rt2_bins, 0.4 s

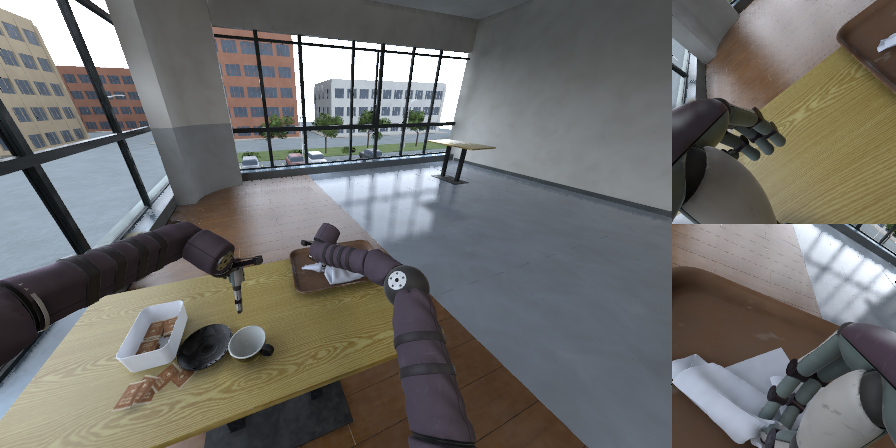R 838 -256 44, 3 7 -100, 90 -43 0, 0, tips 15 32 140, 23 44 142, 4 45 140, -13 43 136, -27 45 121. L 634 72 176, 0 0 -100, -100 0 0, 114, tips 15 24 137, 21 -109 141, 4 -109 141, -13 -110 136, -28 -111 118. Camera 60 -31 678, 83 -30 -47, -34 -94 0

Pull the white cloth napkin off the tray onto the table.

0 91 136 132 125 130 185 255 128 128 128 128 128 128 128 128 128 128 128 128 128 128 128 128 128 128 128 128 128 0 128 128 128 128 128 128 128 128 128 128 128 128 128 128 128
